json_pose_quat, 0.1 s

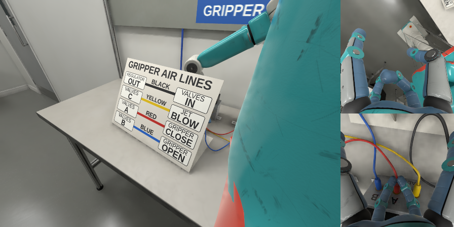R 292 -587 49, -20 -7 -98, 72 -69 -9, 89, tips 0 -95 109, 95 0 109, 0 8 124, -9 0 124. L 416 48 599, 0 0 -100, 0 -100 0, 50, tips 0 32 123, 73 0 123, 0 -32 123, 17 0 79. Base. Head -57 35. Camera 123 -72 414, 44 -69 -58, -84 -54 0
{"right": {"position": [0.292, -0.587, 0.049], "rotation": [0.007, -0.913, -0.394, 0.104], "gripper": 0.089, "thumb": [0.000, -0.095, 0.109], "index": [0.095, 0.000, 0.109], "middle": [0.000, 0.008, 0.124], "ring": [-0.009, 0.000, 0.124]}, "left": {"position": [0.416, 0.048, 0.599], "rotation": [0.001, 1.000, -0.001, -0.001], "gripper": 0.050, "thumb": [0.000, 0.032, 0.123], "index": [0.073, 0.000, 0.123], "middle": [0.000, -0.032, 0.123], "ring": [0.017, 0.000, 0.079]}, "base": [0.000, 0.000, 0.000], "head": [-0.999, 0.618]}

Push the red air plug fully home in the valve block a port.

{"right": {"position": [0.291, -0.588, 0.049], "rotation": [0.001, -0.913, -0.393, 0.107], "gripper": 0.085, "thumb": [0.000, -0.095, 0.108], "index": [0.095, 0.000, 0.110], "middle": [0.000, 0.005, 0.123], "ring": [-0.003, 0.000, 0.121]}, "left": {"position": [0.416, 0.046, 0.599], "rotation": [0.000, 1.000, -0.001, -0.001], "gripper": 0.049, "middle": [0.000, -0.031, 0.123]}}
